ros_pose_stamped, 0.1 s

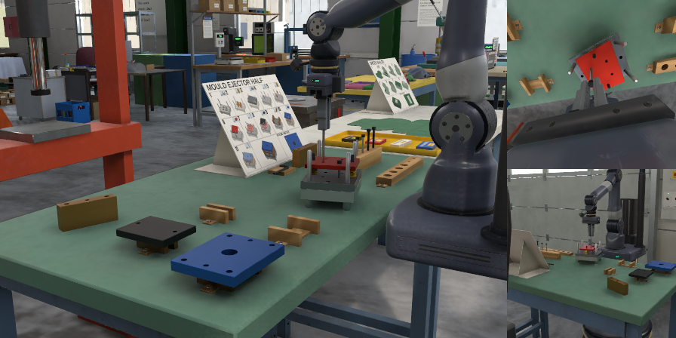R 376 -10 1044, 0 0 -100, 9 -100 0, 10. Base. Camera -176 1190 1252, 52 -82 -23, -85 -53 -1
pose: {position: {x: 0.3761, y: -0.0101, z: 1.0438}, orientation: {x: 0.999, y: 0.045, z: -0.002, w: 0.002}}
gripper: {position: 0.0103}
base: {forward: 0.0000, left: 0.0000, turn_left: 0.000}

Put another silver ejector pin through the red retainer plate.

pose: {position: {x: 0.3764, y: -0.0096, z: 1.0206}, orientation: {x: 0.999, y: 0.045, z: -0.003, w: 0.002}}
gripper: {position: 0.0003}
